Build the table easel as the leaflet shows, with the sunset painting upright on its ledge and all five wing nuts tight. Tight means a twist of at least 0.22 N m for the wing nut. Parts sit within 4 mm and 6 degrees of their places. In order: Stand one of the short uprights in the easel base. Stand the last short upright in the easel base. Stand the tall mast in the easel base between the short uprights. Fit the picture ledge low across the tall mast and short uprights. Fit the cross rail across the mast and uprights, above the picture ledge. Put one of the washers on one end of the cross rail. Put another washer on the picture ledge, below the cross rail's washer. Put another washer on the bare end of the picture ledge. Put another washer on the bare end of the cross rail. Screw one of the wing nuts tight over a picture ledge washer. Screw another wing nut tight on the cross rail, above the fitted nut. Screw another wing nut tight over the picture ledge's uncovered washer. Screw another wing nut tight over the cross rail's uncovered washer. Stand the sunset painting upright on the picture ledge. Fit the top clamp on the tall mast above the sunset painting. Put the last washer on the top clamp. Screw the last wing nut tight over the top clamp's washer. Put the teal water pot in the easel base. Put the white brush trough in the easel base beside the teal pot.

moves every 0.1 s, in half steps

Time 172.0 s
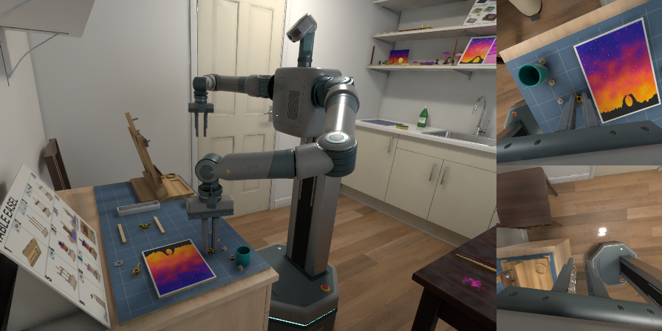C518 R442580616500600500596500528030e450512700 L478629431500600500405500469014e562546428

hold
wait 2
L500484500e494488497
L498468504
L486456523
L472452548
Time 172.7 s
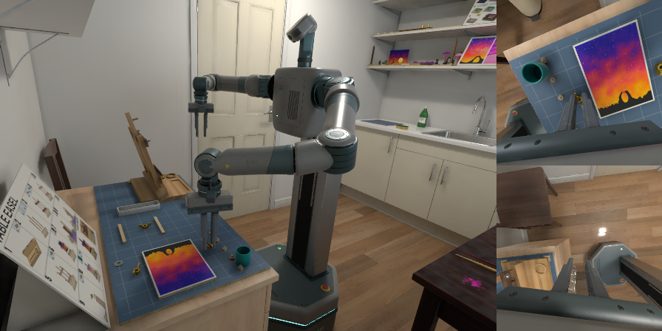C518 R442580616500600500596500528030e450512700 L477624433500600500405500469014e562544427

L449446578498502504500
L431438600495504508500
L420432611486508519500
L413428615479510530500
L411426615472512544500e452490518
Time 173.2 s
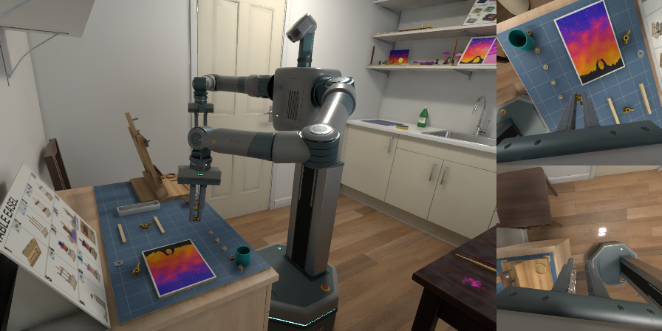C518 R442580616500600500596500528030e450512700 L462612453489599492405487473014e551542430

L411424614469512549500
L411420614465514555500
L411418614463514557500
L413416615459514559500
L415414617457514558500
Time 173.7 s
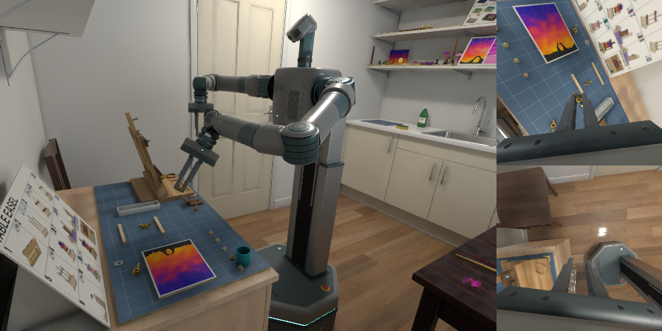C518 R442580616500600500596500528030e450512700 L443596476451582470416447491014e539542436

L417410617455512558500
L419406617455510556500
L421404617455510554500
L425404618455508552500e390496605
L427404618460506547500
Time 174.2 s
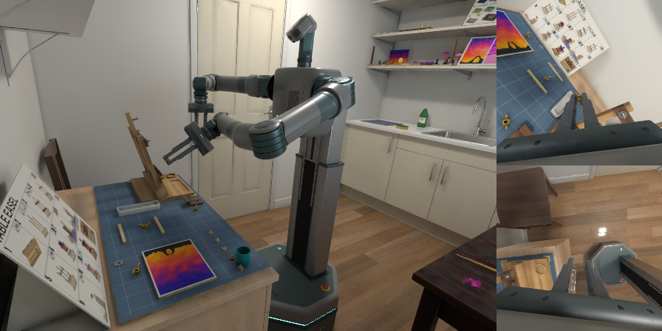C518 R442580616500600500596500528030e450512700 L426578500424546454442421518014e519544453

L433408618464506539500
L442420605476504524500
L452434588485502513500
L463456557494502503500
L473476530
